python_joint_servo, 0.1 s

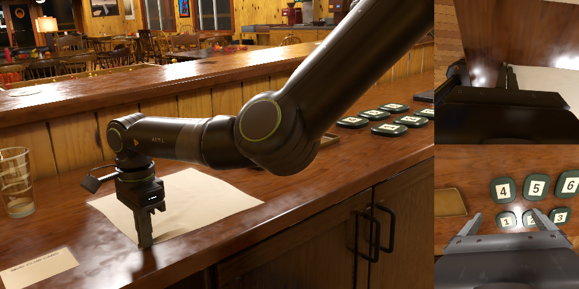R joints 55 25 45 21 -102 -5, 677 -371 174, 0 0 -100, 0 -100 0, 110. L joints 21 40 59 38 -86 75, 497 540 13, 0 0 -100, 100 -1 0, 2. Torso joints 898. Camera -162 820 422, 78 -55 -31, -59 -80 -7
right.servo_j([0.953, 0.433, 0.791, 0.360, -1.776, -0.081])
right.gripper.move(0.110)
left.servo_j([0.361, 0.705, 1.032, 0.669, -1.495, 1.310])
left.gripper.move(0.002)
torso.move(0.898)

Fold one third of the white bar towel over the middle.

right.servo_j([0.955, 0.432, 0.789, 0.359, -1.775, -0.081])
left.servo_j([0.362, 0.702, 1.022, 0.667, -1.488, 1.306])
left.gripper.move(0.000)
